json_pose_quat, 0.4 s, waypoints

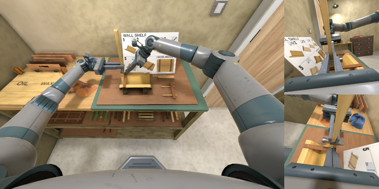R 710 104 118, 0 64 -77, 100 1 1, 1. L 709 138 164, 1 -100 -1, -100 -1 0, 15. Base. Head 0 52. Camera 132 2 597, 61 0 -79, 0 -100 0
{"right": {"position": [0.710, 0.104, 0.118], "rotation": [0.240, -0.661, -0.669, -0.241], "gripper": 0.001}, "left": {"position": [0.709, 0.138, 0.164], "rotation": [0.495, 0.505, -0.498, 0.502], "gripper": 0.015}, "base": [0.000, 0.000, 0.000], "head": [-0.001, 0.908]}

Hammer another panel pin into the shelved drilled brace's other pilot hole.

{"right": {"position": [0.708, 0.105, 0.115], "rotation": [0.239, -0.662, -0.669, -0.241], "gripper": 0.002}, "left": {"position": [0.710, 0.132, 0.164], "gripper": 0.000}}
